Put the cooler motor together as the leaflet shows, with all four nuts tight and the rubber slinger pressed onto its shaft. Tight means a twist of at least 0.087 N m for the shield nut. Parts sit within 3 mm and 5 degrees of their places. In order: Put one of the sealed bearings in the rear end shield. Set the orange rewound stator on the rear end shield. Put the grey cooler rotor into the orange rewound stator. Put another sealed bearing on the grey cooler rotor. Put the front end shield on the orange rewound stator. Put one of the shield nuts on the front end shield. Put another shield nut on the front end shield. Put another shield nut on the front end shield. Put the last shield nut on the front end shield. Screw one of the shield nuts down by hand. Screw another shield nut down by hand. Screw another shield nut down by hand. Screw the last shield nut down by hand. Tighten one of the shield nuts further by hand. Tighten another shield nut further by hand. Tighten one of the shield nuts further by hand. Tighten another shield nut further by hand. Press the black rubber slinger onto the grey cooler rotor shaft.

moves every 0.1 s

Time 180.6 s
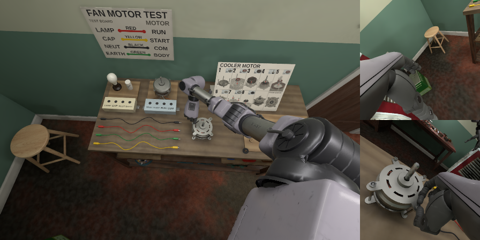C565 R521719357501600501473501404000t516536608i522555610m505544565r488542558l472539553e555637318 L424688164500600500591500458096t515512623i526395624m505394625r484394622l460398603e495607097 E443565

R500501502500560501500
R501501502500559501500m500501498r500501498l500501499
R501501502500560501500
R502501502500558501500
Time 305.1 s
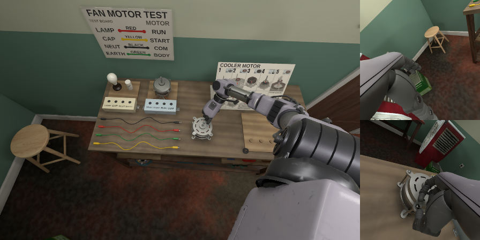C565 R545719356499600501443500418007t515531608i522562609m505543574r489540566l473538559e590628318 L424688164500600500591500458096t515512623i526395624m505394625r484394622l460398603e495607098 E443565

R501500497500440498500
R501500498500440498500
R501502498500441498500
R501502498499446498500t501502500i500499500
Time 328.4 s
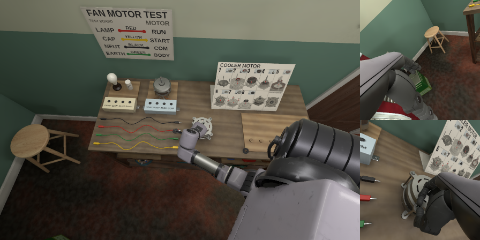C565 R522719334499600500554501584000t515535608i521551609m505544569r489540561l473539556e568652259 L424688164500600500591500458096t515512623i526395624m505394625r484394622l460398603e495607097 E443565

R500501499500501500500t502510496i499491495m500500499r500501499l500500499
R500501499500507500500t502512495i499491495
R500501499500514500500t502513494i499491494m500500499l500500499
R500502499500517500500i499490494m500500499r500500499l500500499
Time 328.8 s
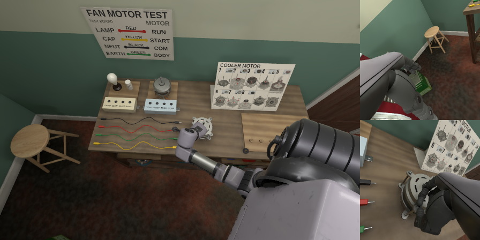C565 R522719333499600500565501576000t513535609i521551609m505544568r488541561l473539555e566652260 L424688164500600500591500458096t515512623i526395624m505394625r484394622l460398603e495607097 E443565

R500502499500518500500t503514493i499489493m500500499
R500501499500518499500m500500499
R500501499500519499500t505515492i499488492l500500499
R500502498500518500500m500500499r500500499
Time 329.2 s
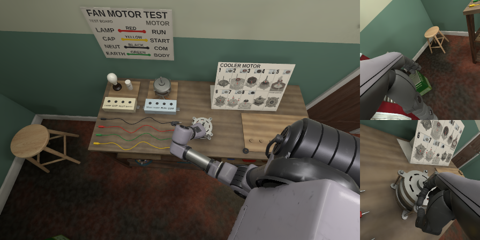C565 R522719333499600501583500556000t512535609i521551609m505544567r488541560l473539554e560653263 L424688164500600500591500458096t515512623i526395624m505394625r484394622l460398603e495607097 E443565

R500502498500517500500t506516491i499487491
R500501499499511500500m500501499
R499501499t506517490i499486490r500501499l500501499
Rm500500499
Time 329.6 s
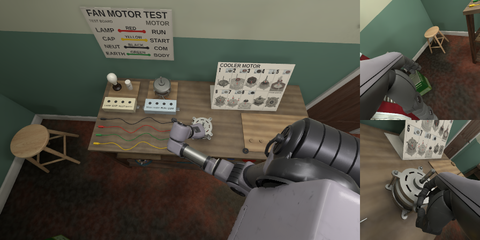C565 R522719333499600500589501545000t511536609i521551609m505544566r488542558l473539553e557653266 L424688164500600500591500458096t515512623i526395624m505394625r484394622l460398603e495607097 E443565

Rt507518490i499485490m500500499
hold
Rt506513493i499491493m500500501r500499501l500499501
Rt505502497i500502498m500499505r500499505l500499504
Rt505495499i501510500m500500506r500499506l501498506
R499501500t504494500i501511501m500500506r500499506l500499505
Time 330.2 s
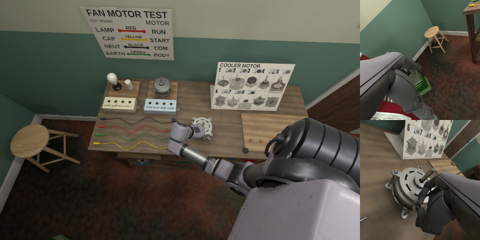C565 R522719332499600500589501545000t513536608i522554607m505544570r489541562l473538556e557653266 L424688164500600500591500458096t515512623i526395624m505394625r484394622l460398603e495607097 E443565

Ri501510502m500500505
Rl500500501
Ri500501500l500500501
R500499500i500499500
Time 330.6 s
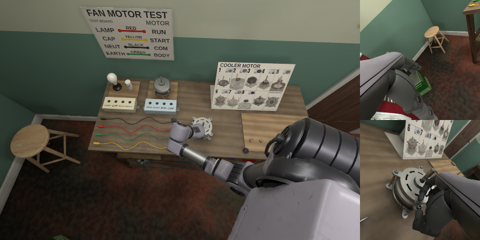C565 R522719333499600500589501545008t515530608i522563609m505544575r489540566l473538559e557653266 L424688164500600500591500458096t515512623i526395624m505394625r484394622l460398603e495607097 E443565

R500495500
R501492500500499500500
R500493501500494500500
R500495501501488500500
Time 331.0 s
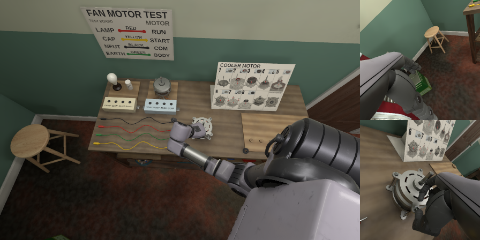C565 R522717333499600500587501549007t515530608i522562609m505544575r489540566l473538560e558653265 L424688164500600500591500458096t515512623i526395624m505394625r484394622l460398603e495607097 E443565

R500496500500484500500
R500496500500484500500
R500495501500485500500
R500496500500486500500
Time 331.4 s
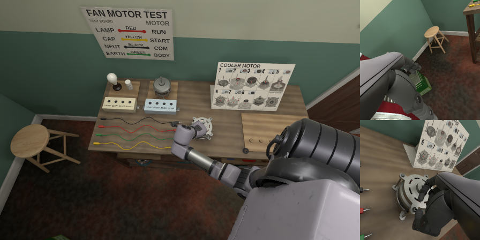C565 R522715333500600500572501569007t515530608i522562609m505544575r489540566l473538560e562652261 L424688164500600500591500458096t515512623i526395624m505394625r484394622l460398603e495607097 E443565

R500498500501491500500
hold
hold
R500504501500486500500
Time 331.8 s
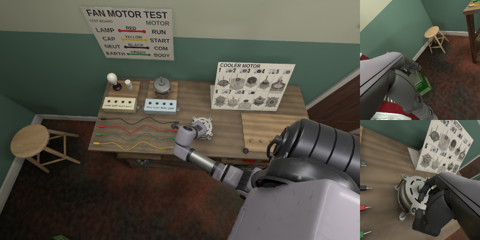C565 R522714333500600500566500575007t515530608i522562609m505544575r489540566l473538560e564652260 L423688164500600500591500458096t515512623i526395624m505394625r484394622l460398603e495607097 E443565

R500508501500475500500
R501510499500481500500
R500509500
R499507501
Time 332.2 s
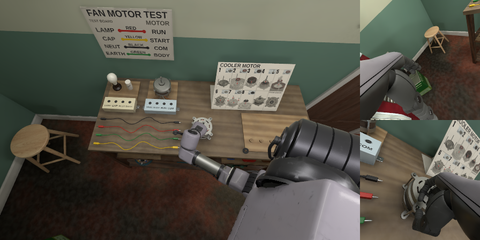C565 R522718333500600500548500588007t515530608i522562609m505544575r489540566l473538560e569651258 L424688164500600500591500458096t515512623i526395624m505394625r484394622l460398603e495607097 E443565

R500504500t500501500i500499500
R500502500t500505500i499495500
hold
Ri499495500
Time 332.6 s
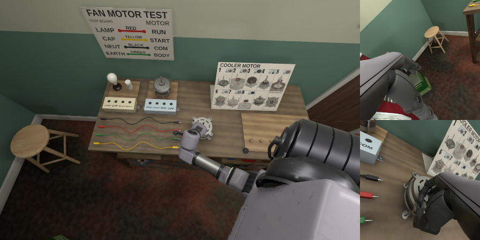C565 R522719333500600500548500588001t515535608i522558609m505544575r489540566l473538560e569651258 L424688164500600500591500458096t515512623i526395624m505394625r484394622l460398603e495607097 E443565

Rt500503500i499495500
Rt500498500i499495500
Ri499495500
Rt500500499i500499499
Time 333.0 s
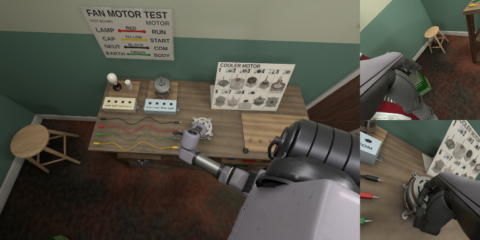C565 R522719334500600500548500588000t515534608i521553610m505544575r489540566l473538560e569651258 L424688164500600500591500458096t515512623i526395624m505394625r484394622l460398603e495607097 E443565

Rt501509496i499493495m500500498r500500499l500500499
Rt503518491i499486489m500500497r500500497l500500497
Rt504523487i499481484m500500497
Rm500500497r500500497
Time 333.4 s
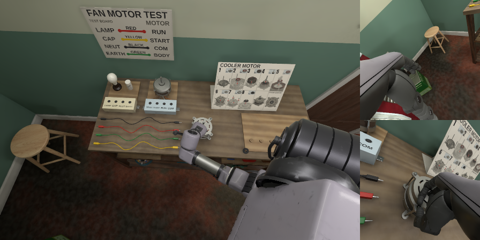C565 R522719333500600500548500587000t515537608i521552608m505544572r489540563l473538557e569651258 L424688164500600500591500458096t515512623i526395624m505394625r484394622l460398603e495607097 E443565

Rt504523487i498479484m500500497r500500497l500500498
Ri499482487m500500497l500500498
Rm500500497r500500497l500500498
Rm500500497r500501497l500500498
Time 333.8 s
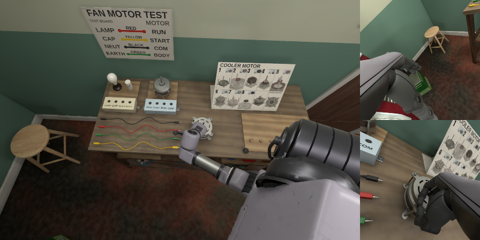C565 R522719333500600500548500587000t515538608i521551609m505544568r489540560l473538555e569651258 L424688164500600500591500458096t515512623i526395624m505394625r484394622l460398603e495607097 E443565

R501502500500501500500
R501502500500507500500m500500497r500501498l500501498
R501502499499514500500
R500502499499518500500
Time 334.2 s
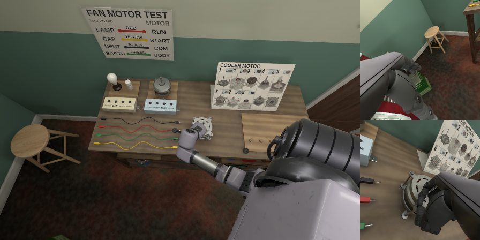C565 R522719333499600500560501580000t514538608i521551609m505544565r488542557l473539553e567652259 L424688164500600500591500458096t515512623i526395624m505394625r484394622l460398603e495607097 E443565

R500502499500518500500i499482485m500501498r500501499l500501498
R500502499500518500500
R500502499500517500500
R501502498500518500500
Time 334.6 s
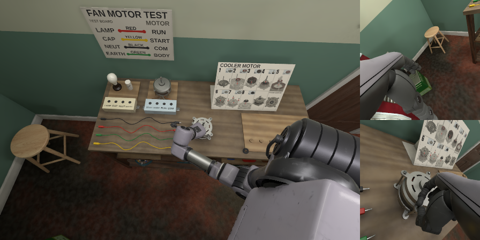C565 R521719333499600501576501565000t513538607i521551609m505545563r488542556l472539551e561653262 L424688164500600500591500458096t515512623i526395624m505394625r484394622l460398603e495607097 E443565

R501502498499517499500
R503500500500511499500t508520489i499486490l500501500
Rt503496505i501509510m500500502r500500501l500500501
Rt503493506i501512511m500499505r500499504l500499503
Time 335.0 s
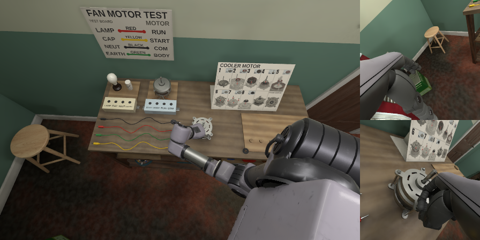C565 R522719333499600501586500551000t513549604i520540603m505545564r488542557l472540551e558653265 L424688164500600500591500458096t515512623i526395624m505394625r484394622l460398603e495607097 E443565

Rt503493505m500499507r500498506l500498505
Rt505495504m500499507r500498506l500499506
Rt508495504m500500505r500499505l500499505
Rm500500504
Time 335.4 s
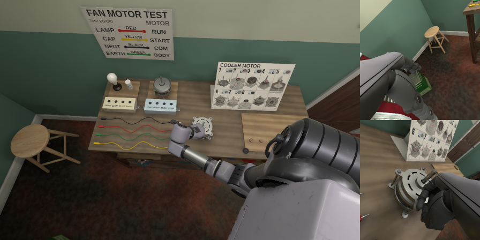C565 R521719333499600501586500552000t507548605i521543605m505543572r489540564l473538558e558653265 L424688164500600500591500458096t515512623i526395624m505394625r484394622l460398603e495607097 E443565

Rr500500502
Rl500500501
Rm500500501r500500501
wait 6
Rt508496502
Rt508493502i501511505
Rt507488502i501517505
Rt507485502i502519505
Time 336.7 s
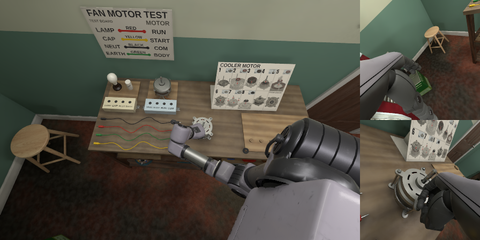C565 R522719333499600501586500552000t509544607i521545605m505543574r489540566l473538559e558653265 L424688164500600500591500458096t515512623i526395624m505394625r484394622l460398603e495607097 E443565

Rt507487502i502518505
Rt504494500i501513504
Ri500503500
hold
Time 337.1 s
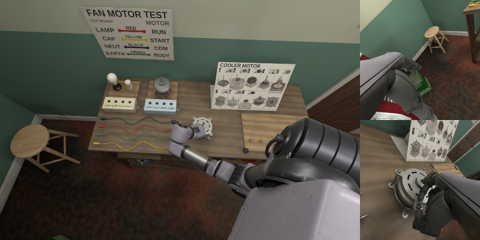C565 R522719333499600501586500552008t515531609i522564610m505543574r489540566l473538559e558653265 L424688164500600500591500458096t515512623i526395624m505394625r484394622l460398603e495607097 E443565

R500499500
R500495500i500499500
R500492500500498500500
R500493501500493500500
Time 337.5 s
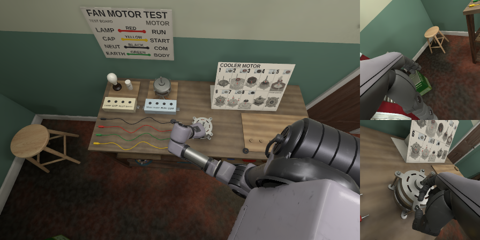C565 R522717333499600501584500554007t515531609i522563609m505543574r489540566l473538559e558653264 L424688164500600500591500458096t515512623i526395624m505394625r484394622l460398603e495607097 E443565

R501496500500488500500
R501497500500485500500
R500497500500484500500
R500497501500484500500
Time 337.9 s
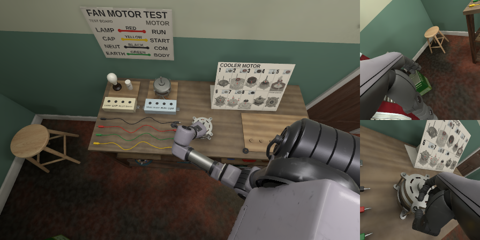C565 R522716333499600500573500569007t515531609i522563609m505543574r489540566l473538559e563652261 L424688164500600500591500458096t515512623i526395624m505394625r484394622l460398603e495607097 E443565

R500497501500485500500
R500497500500485500500
R500497500500487500500
R500498500500493500500
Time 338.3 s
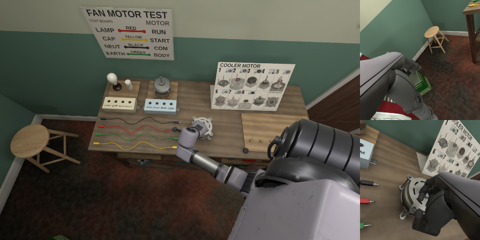C565 R522714333500600500555500584007t515531609i522563609m505543574r489540566l473538559e567652258 L424688164500600500591500458096t515512623i526395624m505394625r484394622l460398603e495607097 E443565

hold
hold
hold
R501505501500497500500
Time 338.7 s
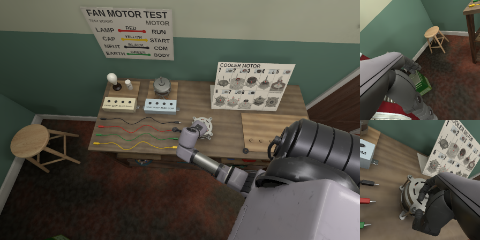C565 R522714333500600500554500584007t515531609i522563609m505543574r489540566l473538559e568652258 L424688164500600500591500458096t515512623i526395624m505394625r484394622l460398603e495607097 E443565

R501510501500494500500
R502511501500495500500
R500510501
R499508500
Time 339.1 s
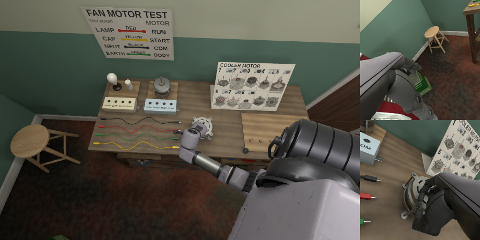C565 R522719334500600500549500587007t515531609i522563609m505543574r489540566l473538559e569651259 L424688164500600500591500458096t515512623i526395624m505394625r484394622l460398603e495607097 E443565

R499505500
R500503500
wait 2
Rt500501500i500499500
Rt500504500i500495500
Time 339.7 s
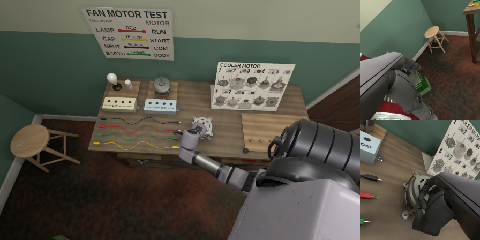C565 R522720334500600500549500587007t515531609i522563609m505543574r489540566l473538559e569652259 L424688164500600500591500458096t515512623i526395624m505394625r484394622l460398603e495607097 E443565

hold
Rt500499499i500495500
Rt500499499i499495500
Ri499495500
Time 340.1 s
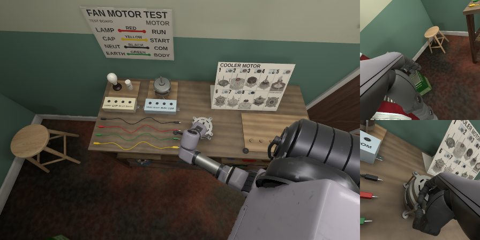C565 R522720334500600500549500587003t515532608i522557609m505543574r489540566l473538559e569652259 L424688164500600500591500458096t515512623i526395624m505394625r484394622l460398603e495607097 E443565

Ri499495500
Ri499495500
R500500499500501500500t501508497i500494496m500500499r500500499l500500499
R500501498500507500500t502516494i499488491m500500497r500500497l500500497
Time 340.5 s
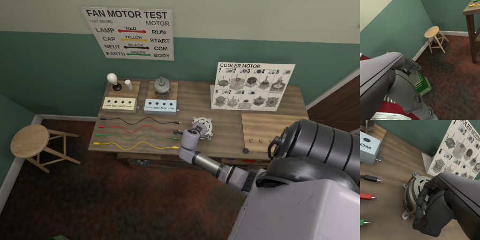C565 R522720334500600500550500587000t515532608i521552610m505543574r489540566l473538559e569652259 L424688164500600500591500458096t515512623i526395624m505394625r484394622l460398603e495607097 E443565

R500501498500513500500t503521490i499483486
R500501498500516500500m500500497r500500497
R501501498500517500500m500500497r500500497l500500498
R501501498500517500500t504520490i498481486m500500497l500500498
